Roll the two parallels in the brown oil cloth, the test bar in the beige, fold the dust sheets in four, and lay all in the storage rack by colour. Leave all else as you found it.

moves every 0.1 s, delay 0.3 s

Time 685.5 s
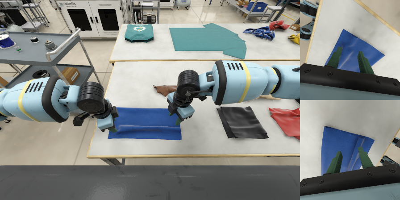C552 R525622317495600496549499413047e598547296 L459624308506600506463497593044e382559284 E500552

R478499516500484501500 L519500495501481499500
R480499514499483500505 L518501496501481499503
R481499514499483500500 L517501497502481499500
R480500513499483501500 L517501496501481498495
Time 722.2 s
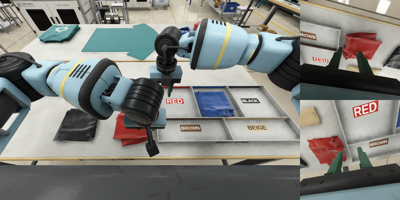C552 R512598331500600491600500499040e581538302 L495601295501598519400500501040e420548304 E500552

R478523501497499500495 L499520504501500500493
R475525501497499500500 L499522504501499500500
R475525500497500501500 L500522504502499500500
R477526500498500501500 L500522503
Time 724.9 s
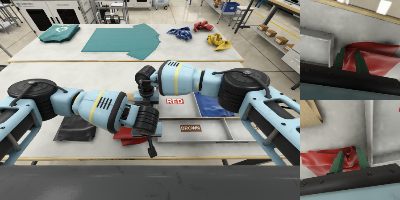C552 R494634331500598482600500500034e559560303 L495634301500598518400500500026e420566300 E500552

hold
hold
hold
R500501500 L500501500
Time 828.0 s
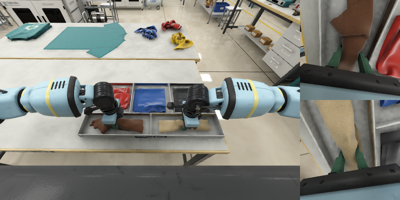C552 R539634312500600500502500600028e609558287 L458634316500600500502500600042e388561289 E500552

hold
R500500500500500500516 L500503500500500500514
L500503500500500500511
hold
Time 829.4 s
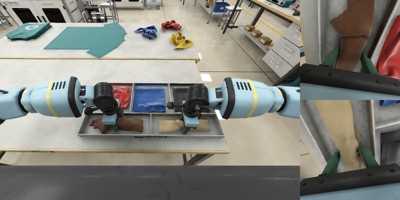C552 R539634312500600500503500600057e609558287 L458634316500600499502501600056e388561288 E500552

R501477501 L500478501
R500475501500500500510 L498476501500500500510
R500475500 L498475500
R502475500500500500506 L498475498500500500507e496485499
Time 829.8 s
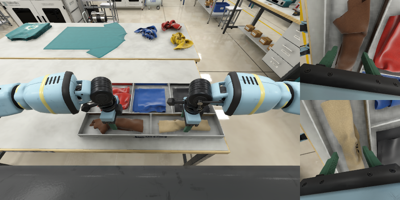C552 R539625313501600500503500600071e610554287 L458626316500600500503500600070e387557289 E500552

R507475500 L495475497
R511474499500500500507 L491475496500500500506
R516474497e514484489 L485475496
R522475495500500500507 L479475496500500500507
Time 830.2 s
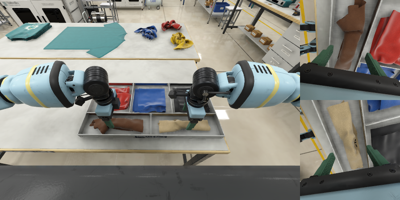C552 R539614313500600500503500600087e612548286 L457615316501600500502500600087e385551288 E500552

R528476493 L472476494
R533477492499500500506 L466477492499500500507
R538477491 L462477492
R540479491500500499503 L461479491
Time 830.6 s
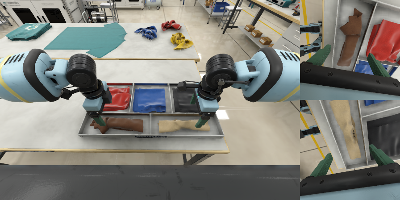C552 R548604312500600501503499600101e620543280 L450604314501600500503500600100e377546282 E500552

R533484492 L467483492
R523489495 L476488494
R512495498 L488494497
R504499500499500500500 L496498499
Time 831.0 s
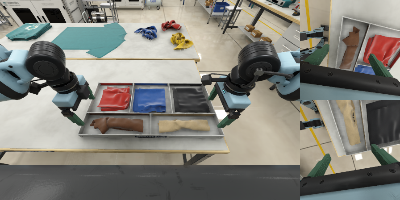C552 R564594308500600500503500600110e631540266 L433595311501600500503500600107e366543269 E500552

hold
hold
hold
hold
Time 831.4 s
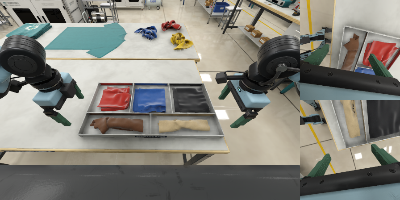C552 R568592307500600500503500600110e632540264 L429592309501600499503501600107e364542266 E500552

R500501500
hold
hold
hold
hold
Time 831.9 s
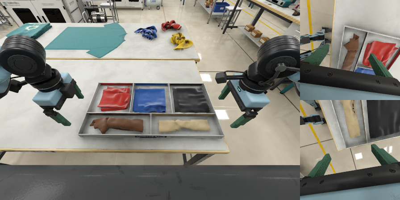C552 R568592307500600500503500600110e632540264 L429592309501600499503501600107e364543266 E500552

hold
hold
hold
hold
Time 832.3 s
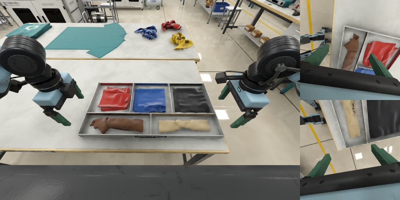C552 R568592307500600500503500600110e632540264 L429592309501600499503501600107e364543267 E500552

hold
hold
hold
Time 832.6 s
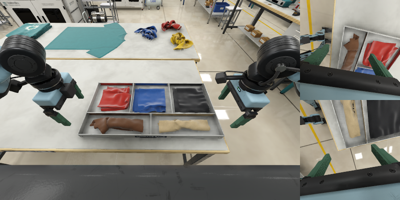C552 R568592307500600500503500600110e632540264 L429592309501600499503501600107e364543267 E500552

hold
hold
hold
hold
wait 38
done
